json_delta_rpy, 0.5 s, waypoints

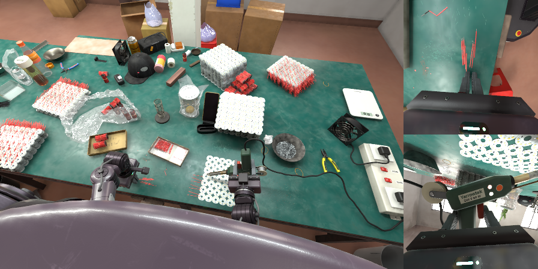R 436 -92 892, 97 4 -23, -11 95 -30, 54. L 310 362 765, 0 0 -100, -100 -1 0, 5. Base. Head 12 58. Camera 120 15 1567, 52 11 -85, 21 -98 0

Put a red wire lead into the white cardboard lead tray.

{"right": {"position": {"x": -0.1, "y": 0.0, "z": 0.6}, "rotation": {"roll": -0.3, "pitch": -0.2, "yaw": -0.3}, "grip": 0.41}, "left": {"position": {"x": 0.2, "y": -4.5, "z": -4.5}, "rotation": {"roll": -0.1, "pitch": 0.1, "yaw": 0.1}, "grip": 0.06}, "base": {"forward": 0.1, "left": 0.0, "turn_left": 0.0}, "head": {"pan": -0.1, "tilt": 0.0}}
